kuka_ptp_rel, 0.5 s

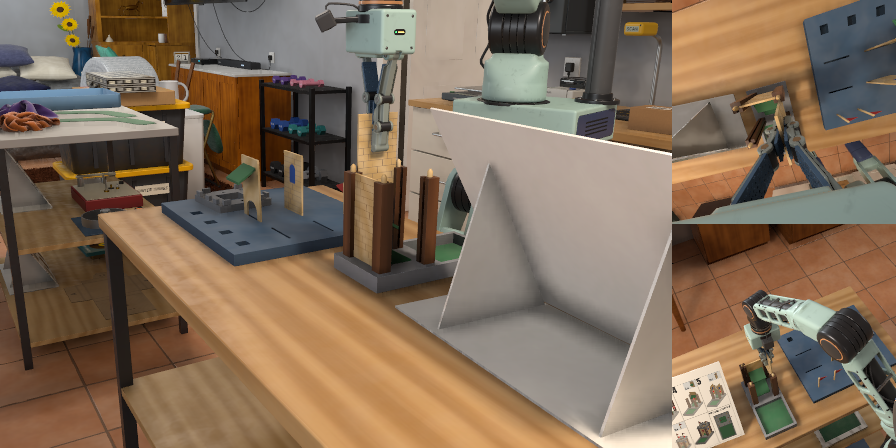R joints -14 33 -12 91 8 57 17, 558 51 1023, 0 0 -100, -30 -95 0, 3. Torso joints 405. Base. Camera 1335 655 1183, -72 -63 -29, -66 75 1

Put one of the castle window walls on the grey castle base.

PTP_REL {A1 0.71, A2 4.80, A3 1.03, A4 2.39, A5 1.07, A6 -7.17, A7 -0.80}
GRIP(0.0)
